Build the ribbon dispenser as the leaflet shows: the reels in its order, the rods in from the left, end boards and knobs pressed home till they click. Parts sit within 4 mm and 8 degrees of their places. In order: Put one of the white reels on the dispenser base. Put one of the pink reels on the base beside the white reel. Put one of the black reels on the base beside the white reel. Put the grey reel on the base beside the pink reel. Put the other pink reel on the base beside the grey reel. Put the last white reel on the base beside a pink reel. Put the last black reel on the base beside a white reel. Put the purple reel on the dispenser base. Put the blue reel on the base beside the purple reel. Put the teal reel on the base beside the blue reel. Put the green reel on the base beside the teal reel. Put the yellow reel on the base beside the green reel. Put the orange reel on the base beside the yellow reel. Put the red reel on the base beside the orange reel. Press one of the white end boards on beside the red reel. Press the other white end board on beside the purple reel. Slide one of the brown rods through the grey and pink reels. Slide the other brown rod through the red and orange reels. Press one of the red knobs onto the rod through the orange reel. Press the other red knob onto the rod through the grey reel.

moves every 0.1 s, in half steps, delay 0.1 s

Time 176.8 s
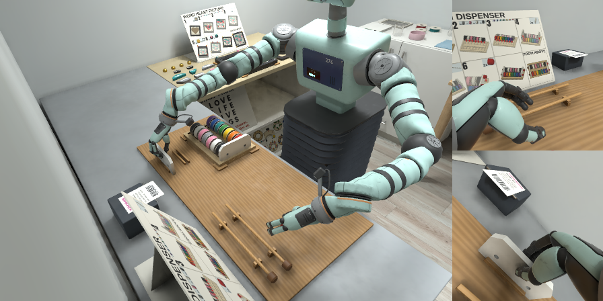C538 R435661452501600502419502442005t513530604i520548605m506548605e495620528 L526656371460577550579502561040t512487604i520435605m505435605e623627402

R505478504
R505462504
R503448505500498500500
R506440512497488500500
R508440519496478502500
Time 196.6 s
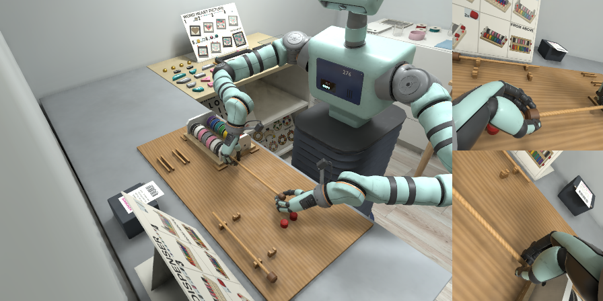C538 R500666443528593522424536445006t513530605i520548606m506548605e492620522 L533664400457552574575475561015t513474604i520447605m505446605e643632376

hold
hold
R498496509 L495494509
R493496515 L492494514
R492496514 L494496513
R494498511 L496498512
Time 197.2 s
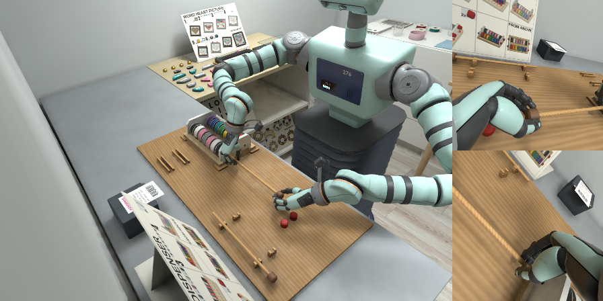C538 R499666445528593522424535445006t513530605i520548606m506548605e492619524 L531663401457552574575475561015t513474604i520447605m505446605e641633376

R497498507 L495498509
R497496507 L498496506
L499496504i498508497m501507497
hold
hold
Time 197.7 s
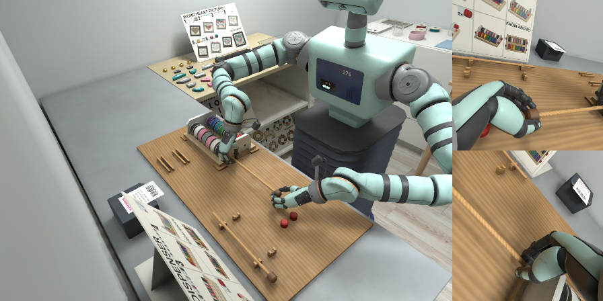C538 R498666446528593522424536445006t513530605i520548606m506548605e492619525 L530663402457552574575475561015t513475604i520447604m506446605e641633376

hold
Rt500496500i500504500m500505500 L497498507
Rt500498500i500502500m500502500 L492498514
R497486500t500493500i500507500m500507500 L487496520
R493470497t500491500i500509500m500508500 L482496526
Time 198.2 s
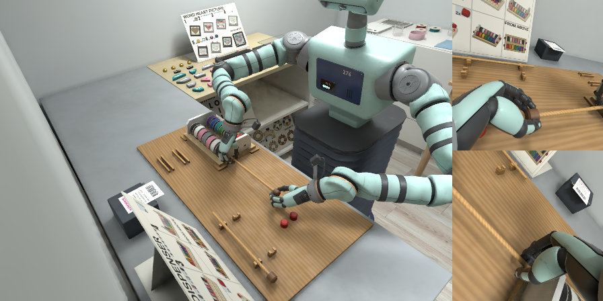C538 R498665446528593522424536445010t513528605i520551606m506551605e491619525 L529664404457552574575475561015t513475604i520447604m506446605e638634377

R488448493m500508500 L473496540
R481432495t500500499i500500499m500499500 L467496551
R471434520499500502500t500497500i500502500m500502500 L460496560
R463444550498500503500t500499500i500501500m500501500 L455498566
R457462570494500508500t500492500i500508500m500508500 L452498569
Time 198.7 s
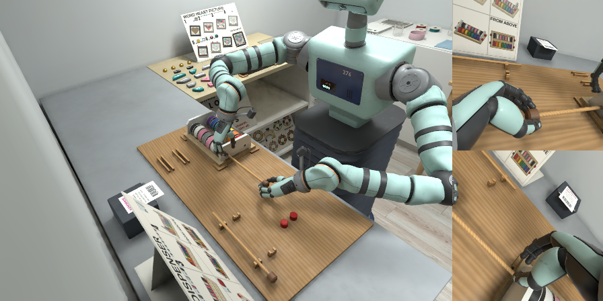C538 R491650449527594521424534445025t513520605i520558606m506558605e489609529 L519664418457552574575475561015t513475604i520447604m506446605e626641380

R453480581491500511500t500499500i500501500m500502500e494504585 L452498569
R452488582489500514500t500494500i500505500m500506500e499514594 L456498565
R451496584488500518500t500499500i500501500m500501500 L462500554t502489497i499505499m500505499
R454502583487500520500t500493500i500507500m500507500 L471500543t501496499i500502499m500502499
R455504582487500520500t500489500i500511500m500511500 L481498531t500501500i500499500m500499500
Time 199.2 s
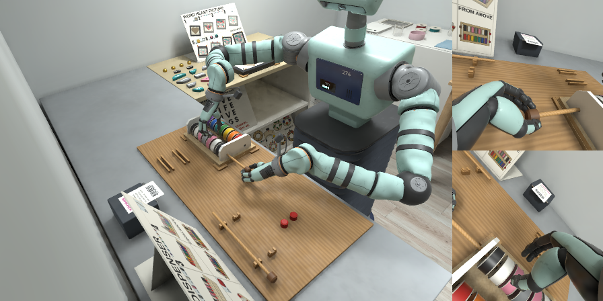C538 R479648469514598511420518442035t513516605i520563606m506564606e490611556 L508664433458552574575475561016t513475604i520447605m506446605e612647388

R456510577489500517500t500485500i500515500m500514500 L492496517i500499500
R461516571492500514500 L498496506500500500500t500502500i500498500m500498500
R469520555495500509500 Lt500502500i500498500m500498500
R477522538496500505500 L504496498i500498500
R489514520 L508496491497502497500t500508500i500492501m500493500
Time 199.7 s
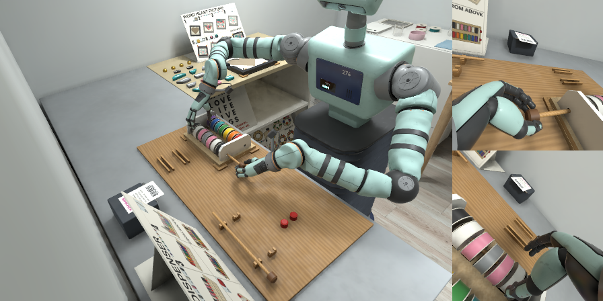C538 R467652487501600503419503441065t513501605i520578606m506578606e497610576 L505664436458553574575475561021t513478604i520445604m506444605e610648389

L513496484492504494500t500503500i500497501m500497500
L518496478486506492500t500506500i500493501m499494500
L520494475485508490500
L519494477488508490500
L515496484489506491500t500502500
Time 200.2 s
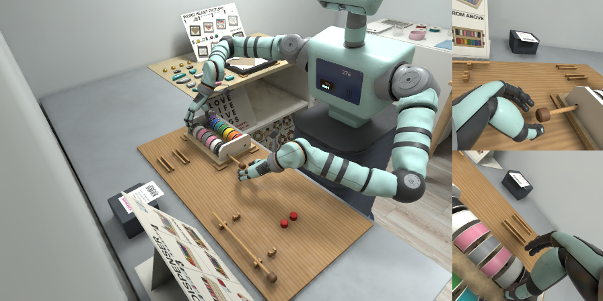C538 R466654488501600502419502441066t513500605i520579606m506578606e498610577 L510664430466563570576475560035t513484604i520436606m505437605e611641384

L509496492
hold
hold
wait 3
L501496498
hold
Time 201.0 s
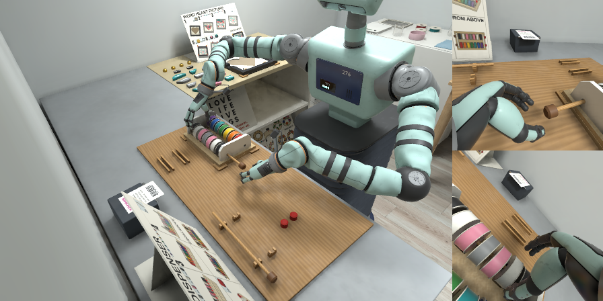C538 R466654488501600502419502441066t513500605i520579606m506578606e497610577 L510664429468566568577475559036t513485604i520436606m505436605e611639383

hold
hold
L512498507t500498500i500502500m500501500
R504500498 L520496513t500494499i500504499m500503499
R502520497 L522496515t500498500i500502500m500501500
R501540498t500502500i500499500m500499500 L519498515t500495499i500503499m500503499
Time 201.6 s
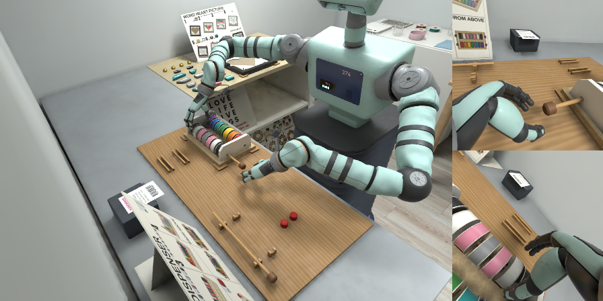C538 R466656488501600502419502441066t513500605i520579606m506578606e497612576 L513664431468566568577475559031t513482604i520439605m505438605e612640383

R501540498499500502500t500503500i501500500 L506498518t500500501i500501500m500501500
R503532500t500507500i500498500m500496499 L492498522t500498500i500502500
R502520501t500504500i500497500m500496500 L486496524t500501501i500500501
R503510500t500506500i500494500m500493500 L483496525t500501500
Ri500490500 L482498529i500499500
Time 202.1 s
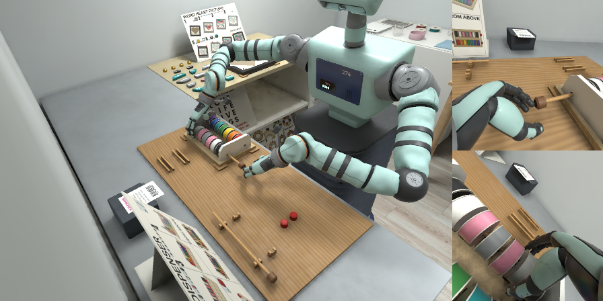C538 R466664488501600501419502441056t513505605i520575606m506574605e498616576 L511664437468566568577475559029t513481605i520440606m505439605e608641385

Rt500501500i500490500m500495500 L481498531
Rt500503500i500502500m500499500 L484496526
R502496501t500508500i500503500m500498500 L489496520500500500500
R502494501t501514500i499502500m500497500 L494496513
R503492500t501512500i499497500m500496499 L495496509
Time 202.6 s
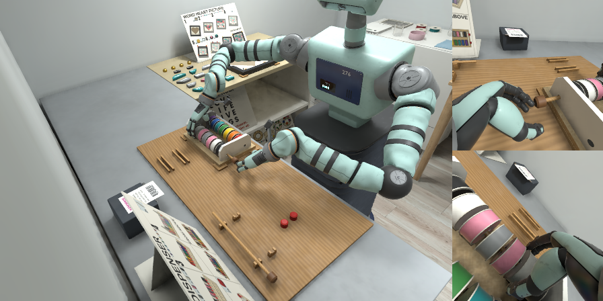C538 R466664488501600501419502441054t513506605i520573606m506572606e498616576 L507664443469566569577475559030t513482604i520439605m505439605e602643389

R503492500i500495500m500493499 L498498506
Rt500509499 L499498504
hold
Rt500510499
hold
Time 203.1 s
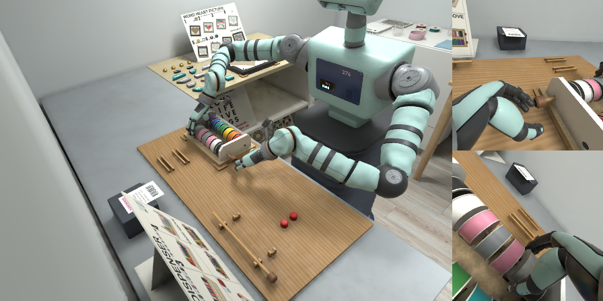C538 R466664488501600501419501441052t513508605i520573606m506572606e498616576 L506664444469566569577475559030t513482604i520439605m505439605e601643390

hold
R504496501 L502496504
R506498502 L499496507
R506498502 L498496506
L498496506
hold
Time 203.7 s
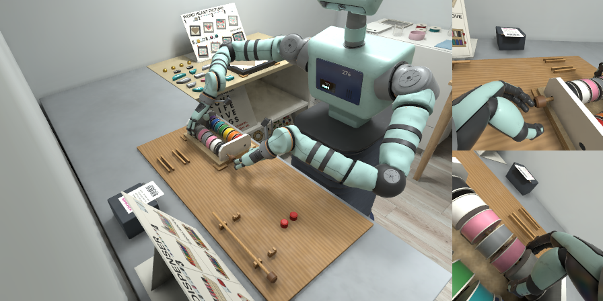C538 R467664488501600501419501441052t513508605i520573606m506572606e498616577 L505664446469566569577475559030t513482604i520439605m505439605e600643391

hold
hold
L499498504
L494498511
R501498498 L492496514
R500500497t500508500i500498500m499495499 L493496512
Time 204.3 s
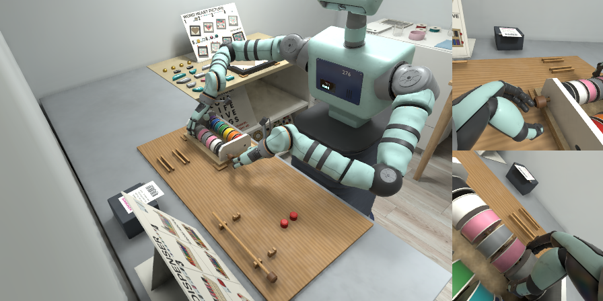C538 R467664488501600501419501441052t513508605i520573606m506572606e498616577 L503664448469566569577475559030t513482604i520439605m505439605e598643392

Rt500503500i500499500m500498500 L495498509
Rt500499500i500501500m500501500 L497498507
Rt500499500m500502500 L501496506
Rt500498500i500502500m500502500 L502496504
Rt500498500i500503500m500503500 L502496501
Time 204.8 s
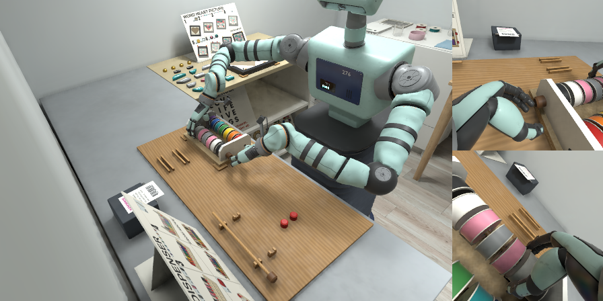C538 R466664488501600501419501441056t513505605i520574606m506574606e498616576 L502664450469566568577475559030t513482604i520439605m505439605e596644394

Rt500496500i500504500m500504500
Rt500496500
Ri500501500
hold
R503494500t500498500i500501500m500501500 L504496498
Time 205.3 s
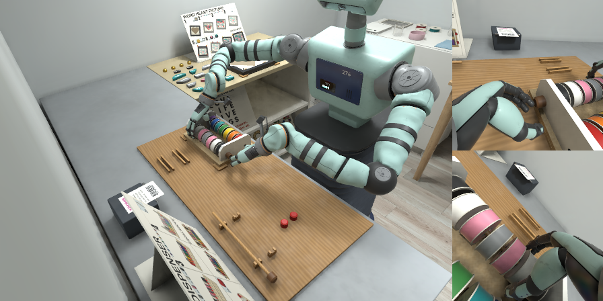C538 R466664488501600501419501441063t513501605i520577606m506578605e498616576 L502664450468566568577475559030t513482604i520439605m505439605e596644394

R503486500 L512494489
R503474500 L520492472
R503456500 L525488446e535480466
R503444500 L530488421
R503458500 L528486410497502500500
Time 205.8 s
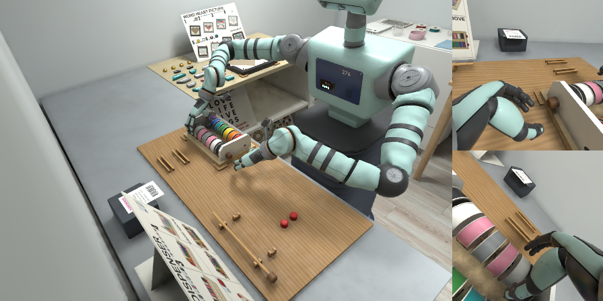C538 R466656488501600501419501441066t513500605i520578606m506578605e498612577 L507662438468566568577475559030t513482604i520439605m505439605e604640387

L522486405496502502500t500501500i500499500m500499500
L518486404495500503500
L519488403495500503500t500502500i500498500m500498500
L519488403493500502500t500502500
L519488403492500504500t500503500i500498500m500498500
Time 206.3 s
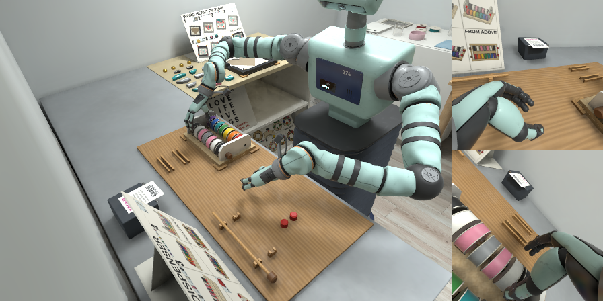C538 R466654488501600501419501441066t513500605i520578606m506578605e497611577 L512660409467569565578481560034t512484604i520437605m505437605e616633378

L518488404491500505500
L517488406489500504500t500502500i500498500m500498500
L515488404488500506500
L514490406488500506500t500502500i500498500m500498500
L515490404488500506500
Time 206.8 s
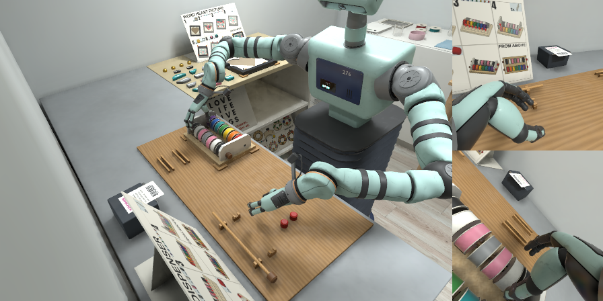C538 R466654488501600501419501441066t513500605i520578606m506578605e497611577 L516658385464573558579490561038t512486604i520435605m505435605e624628375

L515492404488500506500
L516492403491500505500
L517494406492500504500
L515496404492500504500
L514498406493500502500
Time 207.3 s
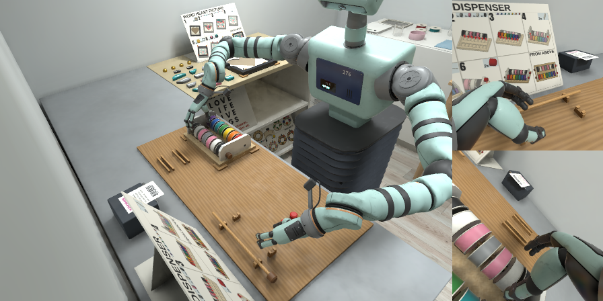C538 R466654488501600501419501441066t513500605i520578606m506578605e497611577 L519657358461576553579498561040t512487604i520434605m505434605e623628375

L511500409493500502500
L511502416
L510508433
L508512455
L505508478
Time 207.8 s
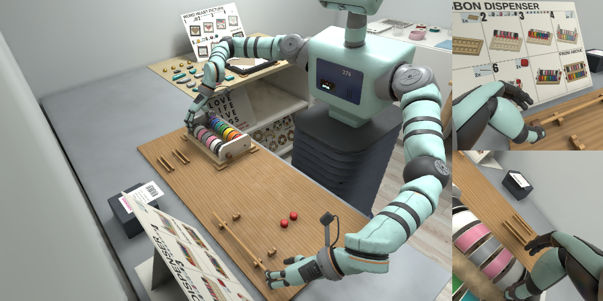C538 R466654488501600502419501441066t513500605i520578606m506578605e497611577 L522659337461576551580501560040t512487604i520434605m505434605e610625378

R502496501
hold
hold
hold
hold
L502496504
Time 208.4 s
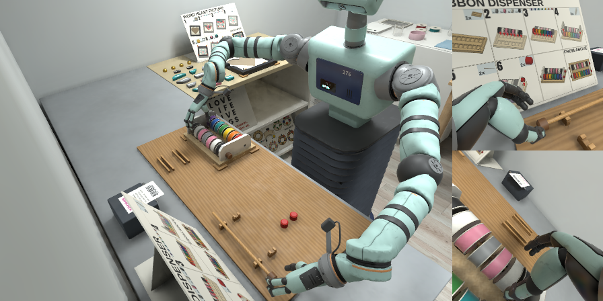C538 R466654488501600502419501441066t513500605i520578606m506578605e497611577 L522660336461577550579501561040t512487604i520434605m505434605e609624378

hold
L503496505499500502500
hold
L503496502
hold
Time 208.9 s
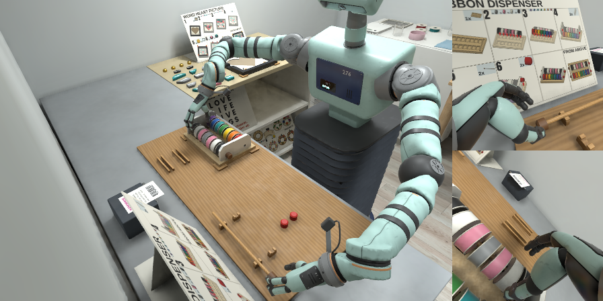C538 R466654488501600502419501441066t513500605i520578606m506578605e497611577 L522660336460577550579502561040t512487604i520434605m505434605e610625378

L498506506t500499500i500501500m500501500
L492524514500502500500
L490534515t501498500m500500501
L493530515t501494500i500503500m500502500
L496522512t500498500
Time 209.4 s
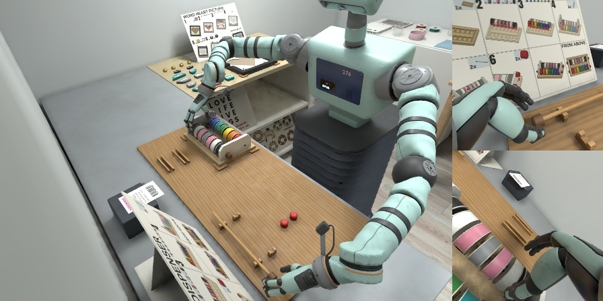C538 R466654488501600502419502441066t513500605i520578606m506578605e497611577 L520666339461577551580501560037t513485604i520436605m505435605e607628380

L497514510t500495500i500505500m500505500
L499506507m500505500
Lt500495500m500502500
Lt500499500m500502500
Lt500497499i500503499m500502499
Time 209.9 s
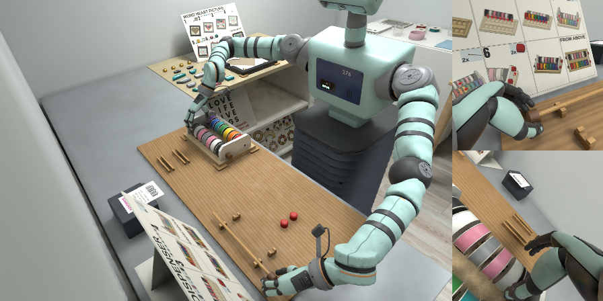C538 R466654488501600502419501441066t513500605i520578606m506578605e497611577 L519669340461577551580501560027t513480604i520441605m505440605e606629380

Lt500492498i499505499m500505499
Lt500496500i500505500m500504500
Lt500501501m500504501
Lt500504501i500503501m500503501
Li500504500m500504500
Lt500496499i500502499m500502499
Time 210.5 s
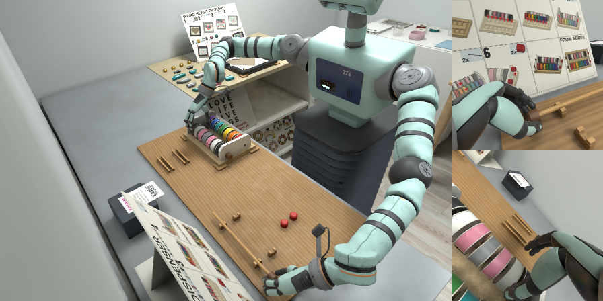C538 R466654488501600502419501441066t513500605i520578606m506578605e497611577 L519669340461577551580501560021t513479605i520446606m505445605e606629380

Lt501487497i499504498m500504498
Lt501481495i499506498m500506497
Li499507498m500507497
Li499508498m500508497
hold
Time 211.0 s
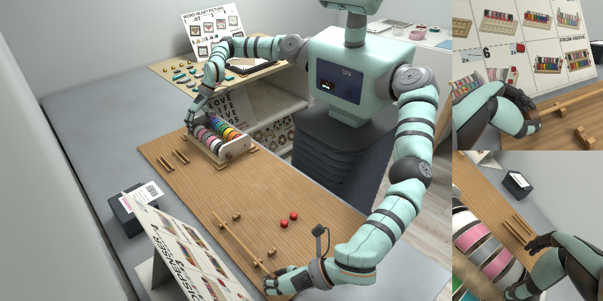C538 R466654488501600501419501441066t513500605i520578606m506578605e497611577 L519669340461577551580501560016t513476604i520448605m505447605e606629380

hold
L505488504509500507500
L506476502519500515500
L506464499525500517500
L504456501526500518500
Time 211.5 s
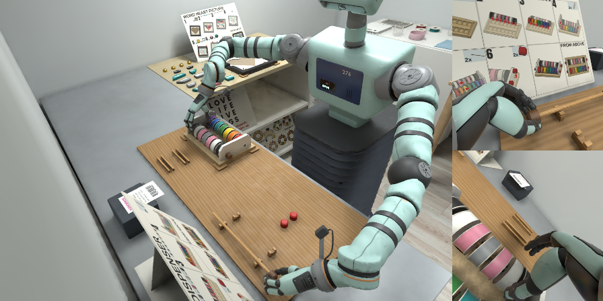C538 R466654488501600502419501441066t513500605i520578606m506578605e497611577 L519666339456569557580501560016t513476604i520449605m506447605e604627381

L512460514516500512500
L519470533
L525474543502500501500
L529476554503500500500
L536482567e587512488
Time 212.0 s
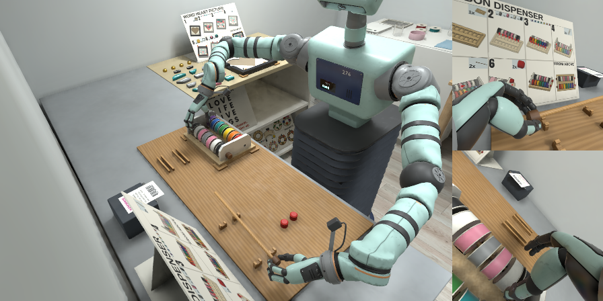C538 R466654488501600501419501441066t513500605i520578606m506578605e498611577 L523656348451560563580501561016t513476604i520449605m506447605e620633378

R512492492 L540486578504502495500e584504491
R529482480501500498500i500501500m500499500 L540490581505502494500e573498495
R547478463505500494500t500504500i500497500m500495500 L540494581506500492500
R564478449506500492500t500505500i500496500m500494500 L540496581507500491500
R570482441509500489500t500510500i500490500 L540498581509500489500
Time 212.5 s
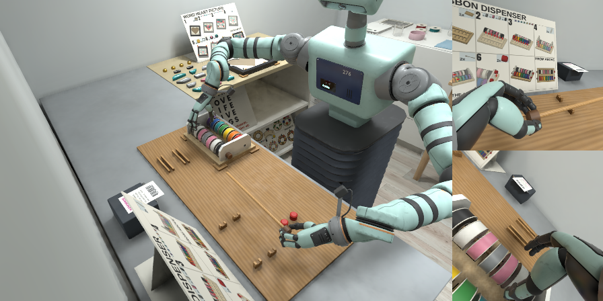C538 R474651482504600504419505441062t513501605i520577606m506576606e494611569 L532654367454560565579495561016t513476604i520449605m506447605e642631376

R573484441511500486500t500505500i500491500m500494500 L539500582510500488500
R573486441514500483500t500508500i500490500m500490500 L538502584508502486500
R573488441513500480500t500510500i500496500m500494500 L538502584507502488500
R572492439512500482500i500495500m500495500 L538504584509500489500
R573496441511500483500t500503500i500496500m500496500 L538506584507500491500
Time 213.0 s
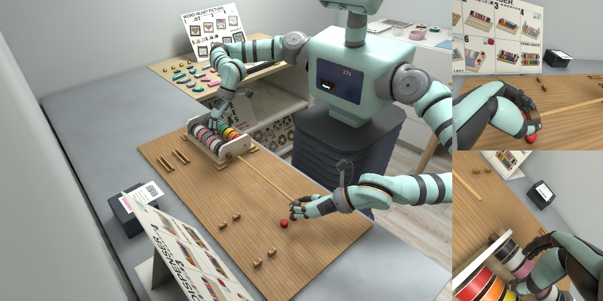C538 R496648463520597516421525444038t513515605i520566606m506565606e488609544 L543655390460560569577481561015t513476604i520449605m506447605e653624375

R572500442508500486500i500498500m500498500e502498412 L536510580503500493500
R569502445507500491500t500504499i499496499m500496499e508502417 L530510575502502494500
R558510457505500494500t500500499i500498500m500499500 L521512563504502495500
R542516470t500501500i500499500 L512512548
R524514483 L506510531
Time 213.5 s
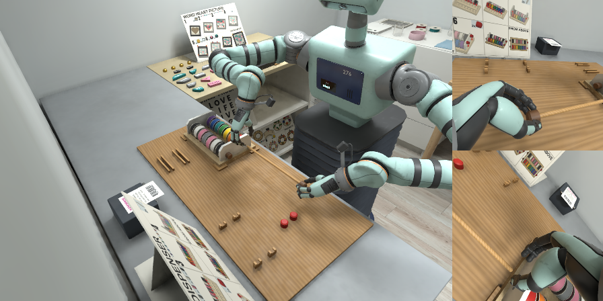C538 R513651450527593523424536446032t513517604i520561606m506562605e490608524 L550659408463560571576475561015t513476604i520449605m506447605e657623376

R508504496498500499500 L502502514
Rt500501500
R500496503
hold
Lt502485496i499506498
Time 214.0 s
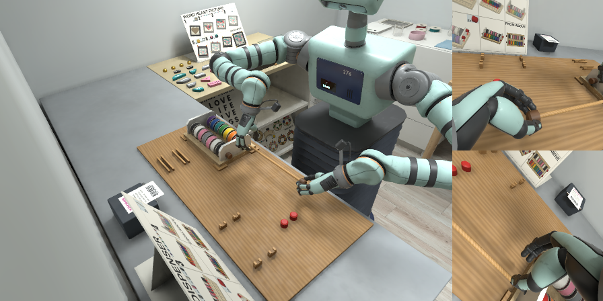C538 R514652449528593522424536446032t513517604i520561606m506562606e490609523 L550660409463560571576475560015t513476604i520449605m506447605e657624376

hold
R499498504
hold
hold
R508530509t500501500i500499500m500499500 L499508502500502500500
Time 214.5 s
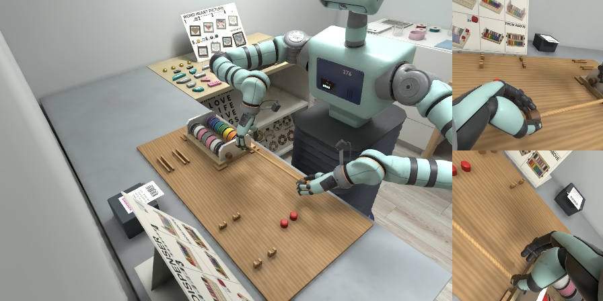C538 R514652449528593522424536446032t513517604i520561606m506562606e490609523 L550660409463560571576475560015t513476604i520449605m506447605e657624376

R516562512t500503500i500498500m500497500 L497518500500504500500
R517566514t500504499i500497499m500498499 L497514500
R517556514t500502500i500497500m500497500
R514540514t500504500i500494500m500495500e507540508
R511526512
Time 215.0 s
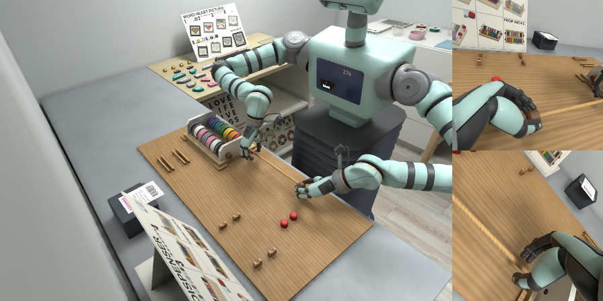C538 R518668453528593522424536446023t513521604i520556606m506557605e492620526 L550663409465560572577475559015t513476604i520449605m506447605e656626377

R505512507t499504500i500495500m500495500
R503502502t499504500m500496500
Rt500501500m500499500
R500498503t501505499i499496499m500497499
Rt500503500i500495500m500495500
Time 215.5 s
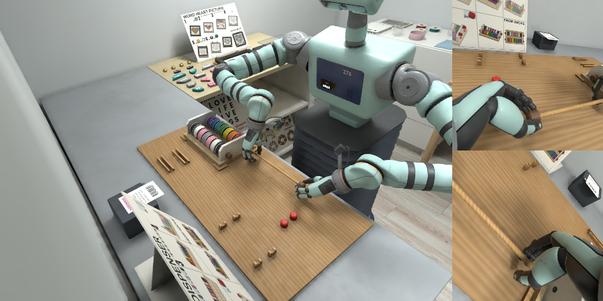C538 R518670453528593522424536446013t513526604i520551605m506553605e492622526 L550663409465560572577475559015t513476604i520449605m506447605e656626377

Rt500504500
hold
Rm500499500
Rt500503499i499498499m500497499
R500496503t500501500i500500499m500499500 L502496501498500499500
R499490504t500501500i500499500m500499500 L500496503497500498500
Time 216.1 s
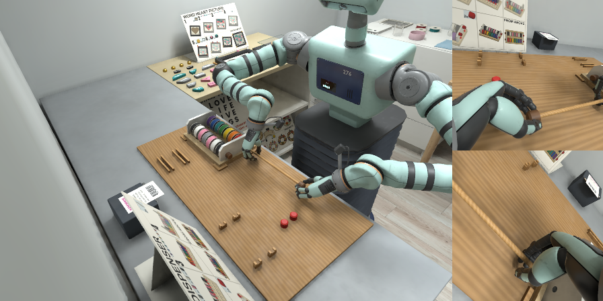C538 R518669453528593522424536446005t513530604i520547605m506547605e492622526 L550663409465561571577475559015t513476604i520449605m506447605e656626377

R497482507t500505499i500498500m500498499 L500496503495500496500
R493480512t501509497i499496499m499496498 L499496504494500495500
R492482514t500500501i500501500m500501500 L497496507495500496500
R495486509 L494496513496500499500
R499492504 L492496517
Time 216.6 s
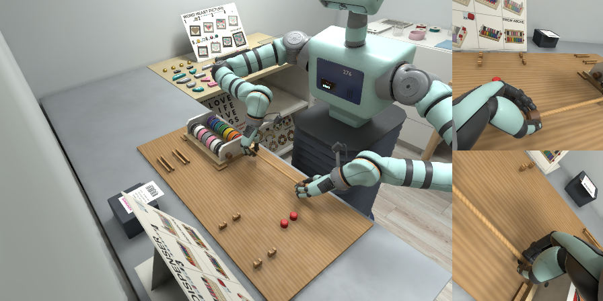C538 R517666455528593522424536446000t513534603i520546605m505546604e491619528 L549663410467564569576475560015t513476604i520449605m506447605e654626376

L494498511
hold
hold
hold
R499496507 L499496507
R497496513 L497496513
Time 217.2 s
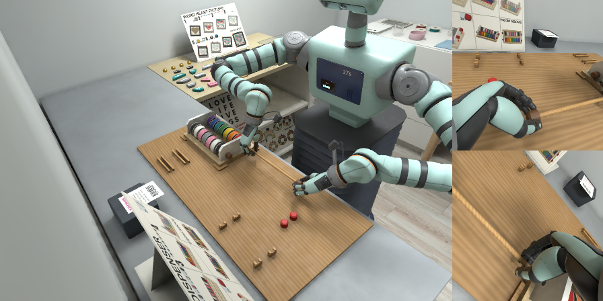C538 R516666455528593522424536446005t513530605i520548605m506548605e491618529 L548663411467565569576475560015t513476604i520449605m506447605e652627376

R496496512 L497496513
R494496511 L497496510
R495498509 L495496509
R497498507 L497496507
Lt502485495i499505498m499508496
